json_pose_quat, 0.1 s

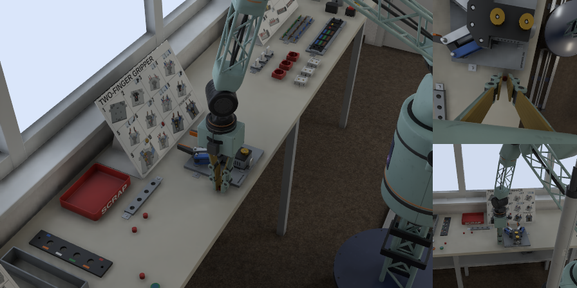R 584 379 826, 0 0 -100, -100 1 0, 13. Base. Camera -1 1554 2105, 35 -68 -65, -89 -46 0
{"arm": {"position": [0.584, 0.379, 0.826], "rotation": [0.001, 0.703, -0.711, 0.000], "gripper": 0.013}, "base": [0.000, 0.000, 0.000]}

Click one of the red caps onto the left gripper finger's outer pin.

{"arm": {"position": [0.585, 0.379, 0.834], "rotation": [0.000, 0.702, -0.712, 0.000], "gripper": 0.000}}
